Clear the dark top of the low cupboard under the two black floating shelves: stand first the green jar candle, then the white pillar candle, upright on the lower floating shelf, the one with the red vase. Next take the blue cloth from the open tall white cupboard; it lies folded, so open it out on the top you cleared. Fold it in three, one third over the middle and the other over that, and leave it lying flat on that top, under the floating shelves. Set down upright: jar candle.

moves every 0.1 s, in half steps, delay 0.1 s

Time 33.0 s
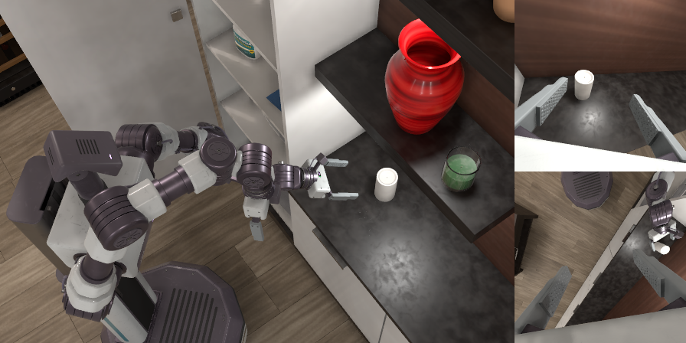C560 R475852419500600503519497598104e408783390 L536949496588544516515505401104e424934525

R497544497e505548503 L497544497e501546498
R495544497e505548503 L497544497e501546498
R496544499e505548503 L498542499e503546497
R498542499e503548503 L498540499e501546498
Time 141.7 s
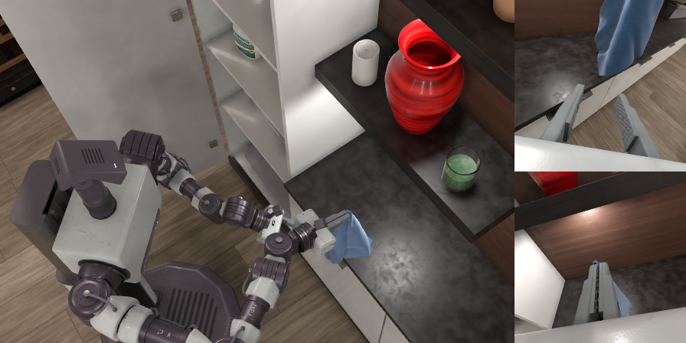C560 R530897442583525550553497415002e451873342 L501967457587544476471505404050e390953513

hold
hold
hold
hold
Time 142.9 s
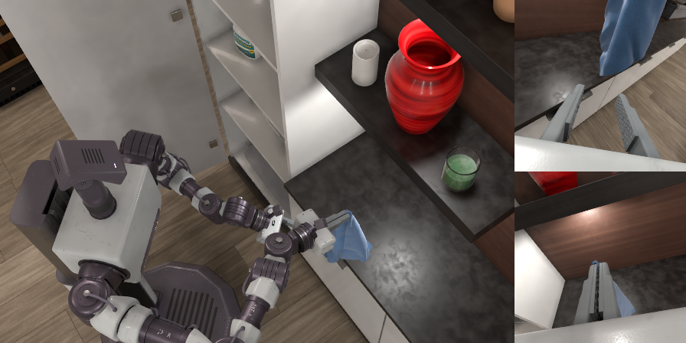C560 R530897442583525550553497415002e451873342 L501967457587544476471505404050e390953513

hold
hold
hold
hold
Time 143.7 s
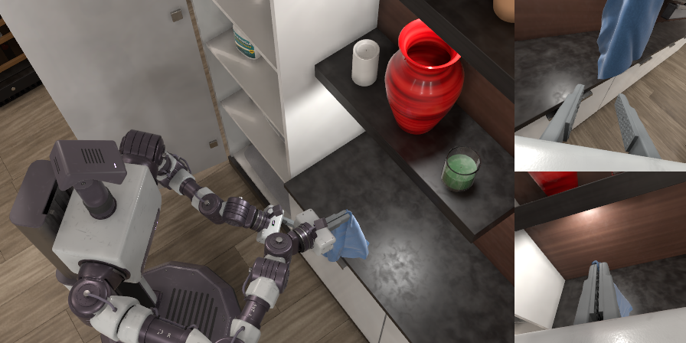C560 R530897442583525550553497415002e451873342 L501967457587544476471505404050e390953513

hold
hold
hold
hold
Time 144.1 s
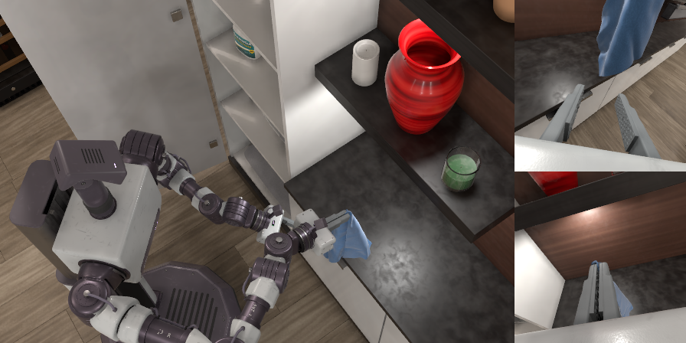C560 R530897442583525550553497415002e451873342 L501967457587544476471505404050e390953513

hold
hold
hold
hold
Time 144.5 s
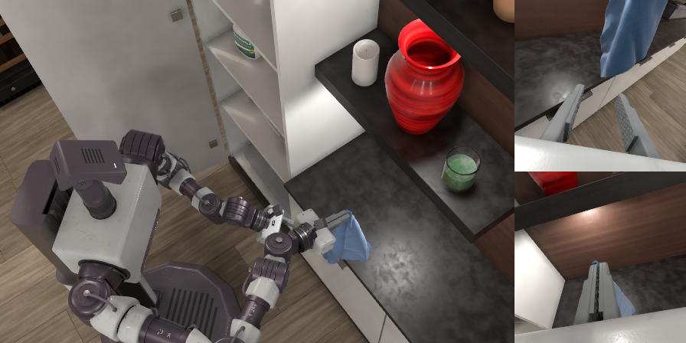C560 R530897442583525550553497415002e451873342 L501967457587544476471505404050e390953513

hold
hold
hold
hold
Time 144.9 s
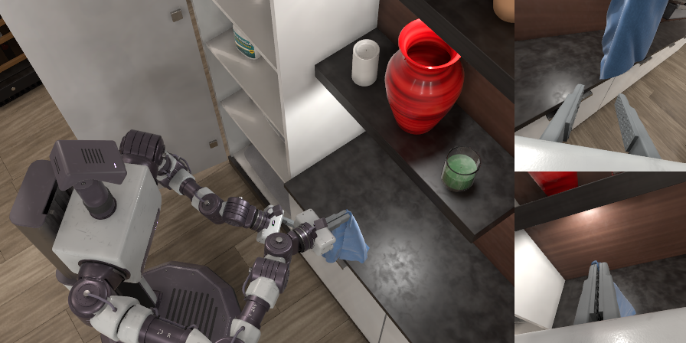C560 R530897442583525550553497415002e451873342 L501967457587544476471505404050e390953513

hold
hold
hold
hold
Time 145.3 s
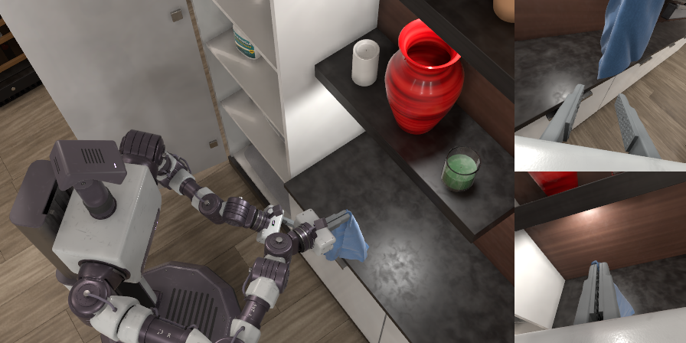C560 R530897442583525550553497415002e451873342 L501967457587544476471505404050e390953513

hold
hold
hold
hold
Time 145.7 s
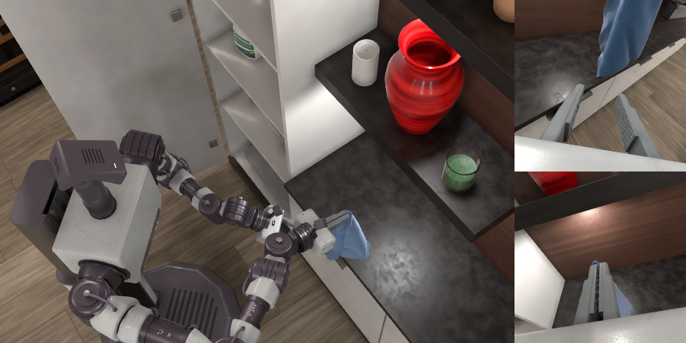C560 R530897442583525550553497415002e451873342 L501967457587544476471505404050e390953513

hold
hold
hold
hold
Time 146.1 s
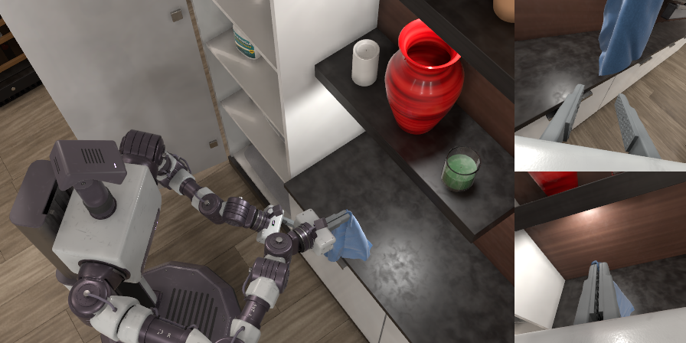C560 R530897442583525550553497415002e451873342 L501967457587544476471505404050e390953513

hold
hold
hold
hold
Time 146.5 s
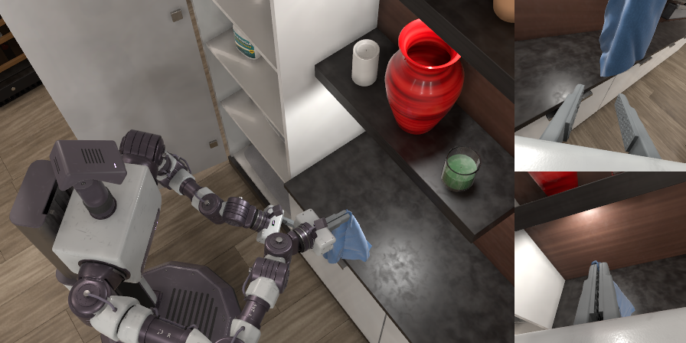C560 R530897442583525550553497415002e451873342 L501967457587544476471505404050e390953513

hold
hold
hold
hold
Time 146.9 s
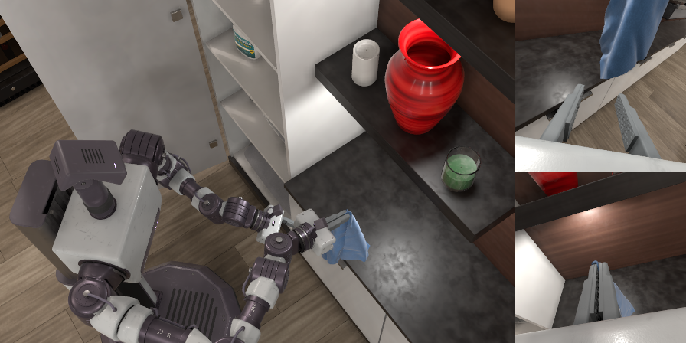C560 R530897442583525550553497415002e451873342 L501967457587544476471505404050e390953513

hold
hold
hold
hold
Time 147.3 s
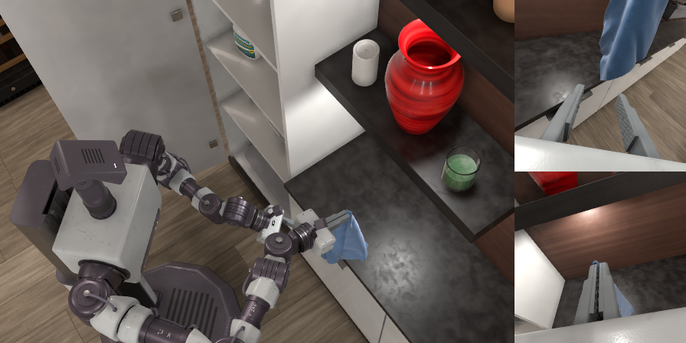C560 R530897442583525550553497415002e451873342 L501967457587544476471505404050e390953513

hold
hold
hold
hold
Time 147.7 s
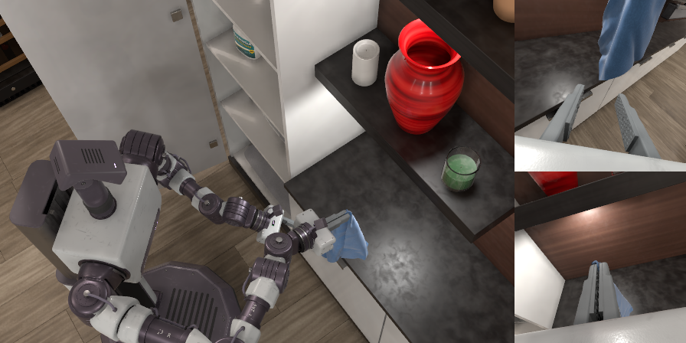C560 R530897442583525550553497415002e451873342 L501967457587544476471505404050e390953513

hold
hold
hold
hold
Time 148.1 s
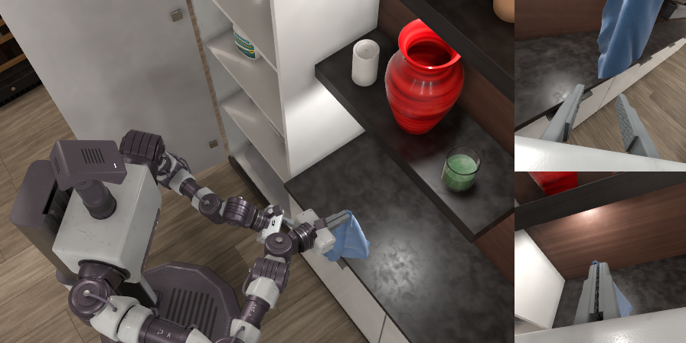C560 R530897442583525550553497415002e451873342 L501967457587544476471505404050e390953513

hold
hold
hold
hold
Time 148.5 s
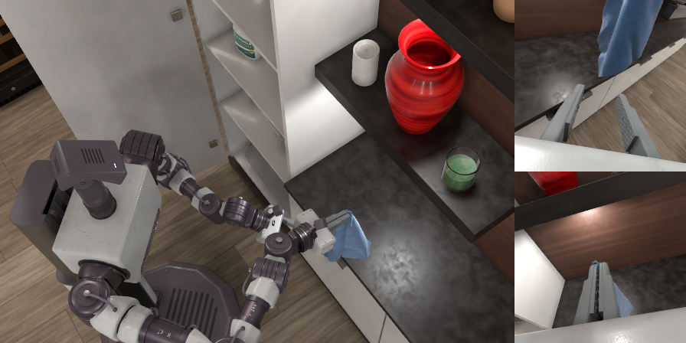C560 R530897442583525550553497415002e451873342 L501967457587544476471505404050e390953513

hold
hold
hold
hold
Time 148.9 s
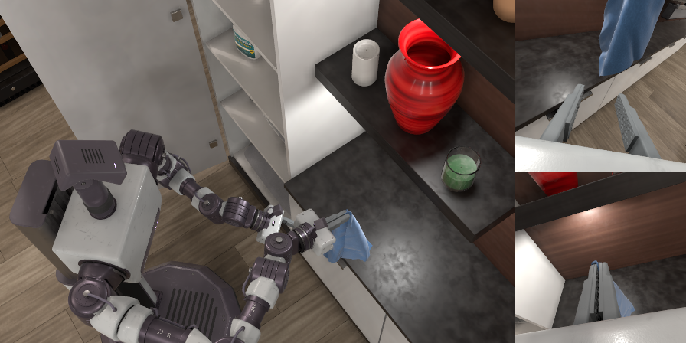C560 R530897442583525550553497415002e451873342 L501967457587544476471505404050e390953513

hold
hold
hold
hold
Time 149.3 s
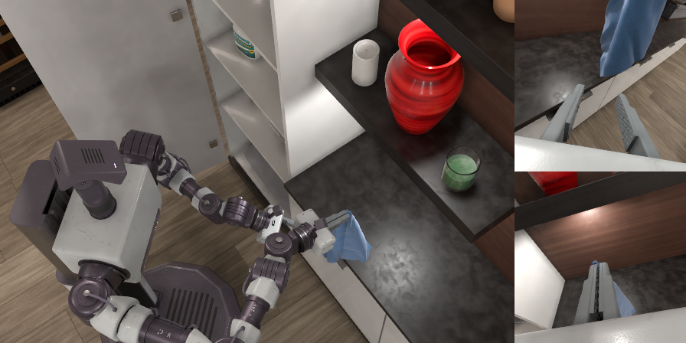C560 R530897442583525550553497415002e451873342 L501967457587544476471505404050e390953513

hold
hold
hold
hold
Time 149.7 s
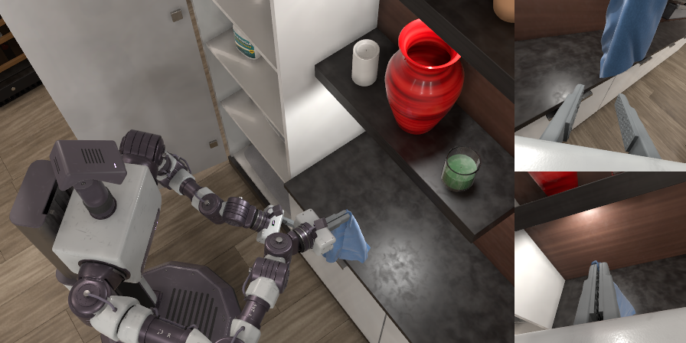C560 R530897442583525550553497415002e451873342 L501967457587544476471505404050e390953513

hold
hold
hold
hold
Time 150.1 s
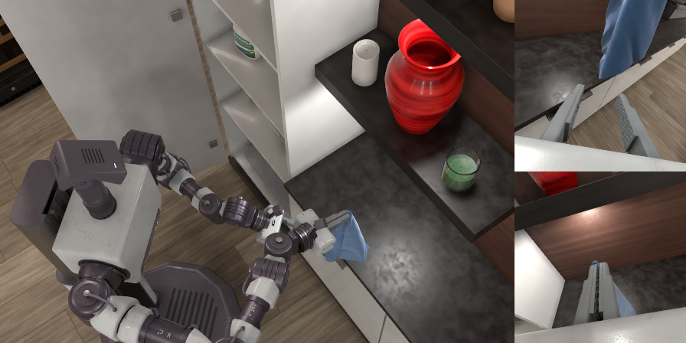C560 R530897442583525550553497415002e451873342 L501967457587544476471505404050e390953513

hold
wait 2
R502498508 L500496500500498498520
R504498517500502500500 L501494504501494498500
R507498529 L502490508501488498500
